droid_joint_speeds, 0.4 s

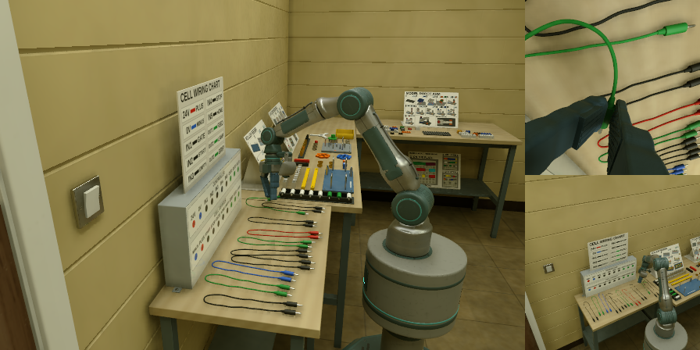R joints 13 30 92 18 69 -83, 566 -53 86, -10 32 -94, -87 43 24, 8. Torso joints 28. Base. Camera 125 1365 716, 30 -89 -34, -95 -32 0

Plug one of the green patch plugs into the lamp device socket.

[-0.03, -0.07, 0.07, 0.12, -0.47, 1.17, 0.93, 0.000, 0.000, 0.000, 0.000]
